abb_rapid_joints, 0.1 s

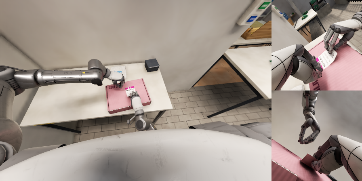R joints -21 6 -34 100 -128 -26 124, 453 -23 104, 83 9 -55, 54 6 84, 0, tips 18 45 133, 25 56 135, 7 57 135, -11 54 130. L joints 62 52 -84 119 68 -38 -2, 520 61 144, 0 0 -100, -12 99 0, 0, tips 18 -45 134, 25 -55 135, 6 -53 135, -11 -56 131. Torso joints 841. Base. Camera 121 -8 723, 51 -7 -86, -13 -99 0
T_ROB_R: MoveAbsJ [-20.9,5.9,-33.8,99.9,-128.0,-26.3,123.7], vmax, fine, tool0;
T_ROB_R: g_MoveTo 0.0;
T_ROB_R: Set_thumb [17.7,44.8,133.5];
T_ROB_R: Set_index [24.6,56.2,135.4];
T_ROB_R: Set_middle [6.9,57.4,135.1];
T_ROB_R: Set_ring [-11.1,53.7,130.2];
T_ROB_L: MoveAbsJ [61.6,52.4,-83.9,118.9,68.3,-37.7,-2.2], vmax, fine, tool0;
T_ROB_L: g_MoveTo 0.0;
T_ROB_L: Set_thumb [17.6,-44.6,133.7];
T_ROB_L: Set_index [25.3,-55.2,135.5];
T_ROB_L: Set_middle [6.3,-53.5,134.7];
T_ROB_L: Set_ring [-11.0,-55.8,131.2];
Set_torso [840.5];
Set_base [0.0,0.0,0.0];

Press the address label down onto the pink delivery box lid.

T_ROB_R: MoveAbsJ [-20.9,5.9,-33.8,99.9,-128.0,-26.4,123.7], vmax, fine, tool0;
T_ROB_R: Set_thumb [11.6,57.6,128.5];
T_ROB_R: Set_index [22.9,47.9,132.1];
T_ROB_R: Set_middle [6.5,53.2,133.1];
T_ROB_R: Set_ring [-11.1,52.9,129.4];
T_ROB_L: MoveAbsJ [61.4,51.6,-83.8,118.5,67.6,-37.8,-1.6], vmax, fine, tool0;
T_ROB_L: Set_thumb [17.6,-47.6,133.3];
T_ROB_L: Set_index [24.5,-52.4,134.5];
T_ROB_L: Set_middle [6.3,-52.9,134.5];
T_ROB_L: Set_ring [-11.0,-55.7,131.2];
Set_base [-0.1,-0.2,0.0];
